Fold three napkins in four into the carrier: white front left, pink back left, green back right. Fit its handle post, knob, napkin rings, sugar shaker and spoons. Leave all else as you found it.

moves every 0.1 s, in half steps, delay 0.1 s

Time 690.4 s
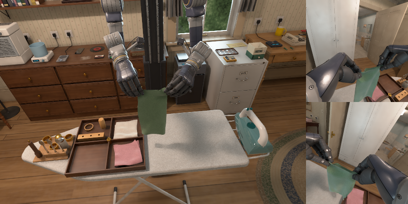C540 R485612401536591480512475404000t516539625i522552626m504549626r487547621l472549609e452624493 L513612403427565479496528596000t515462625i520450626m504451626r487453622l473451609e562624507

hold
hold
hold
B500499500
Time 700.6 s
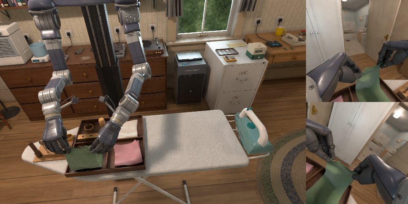C540 R406658366520594473518470406000t516539625i522552626m504549626r487547621l472549609e368637477 L433658368434573481501526596000t515462625i520450626m504451626r487453622l473451609e481634479

R498518482496498503500 L501518484499502496500
R500520482496498503500 L501518484
R500518482 L500516482498500498500
R500516482496500501500 L502516481498498498500
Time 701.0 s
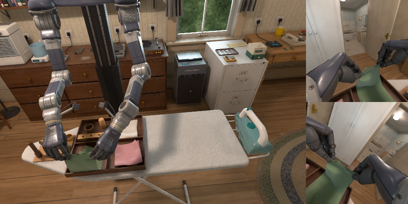C540 R407663362519594471519468407000t516539625i522552626m504549626r487547621l472549609e368636474 L433663363435574482503527596000t515462625i520450626m504451626r487453622l473451609e481631475

R501514484496500503500 L503516483499498496500
R502512487 L501512485
R500506490498498500500 L502508489
R499504496
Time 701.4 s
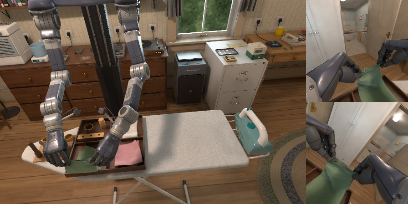C540 R407666357517594470520466408000t516539625i522552626m504549626r487547621l472549609e369635471 L434667359436575480503528596000t515462625i520450626m504451626r487453622l473451609e480629470

R498500502498500500500
hold
hold
R500494508 L500494510
